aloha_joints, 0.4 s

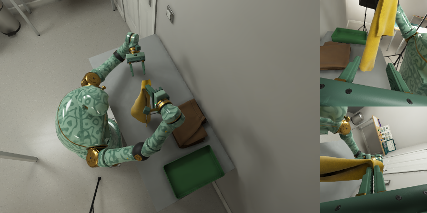R joints 141 10 -47 42 -81 123 -158, 462 -12 1366, -35 86 -37, 0 40 92, 5. L joints 76 46 -2 113 163 -112 20, 441 203 1124, 2 -94 -35, -100 -2 0, 60. Torso joints 151. Base. Camera 391 -391 2224, 12 31 -94, 98 -19 6
[1.331, 0.805, -0.034, 1.971, 2.841, -1.951, 0.350, 0.54, 2.464, 0.171, -0.822, 0.731, -1.412, 2.150, -2.752, 0.04, 0.151, 0.000, 0.000, 0.000]

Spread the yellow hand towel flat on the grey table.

[1.343, 0.791, -0.051, 1.972, 2.829, -1.944, 0.352, 0.31, 2.464, 0.171, -0.822, 0.731, -1.412, 2.150, -2.753, 0.04, 0.151, 0.000, 0.000, 0.000]
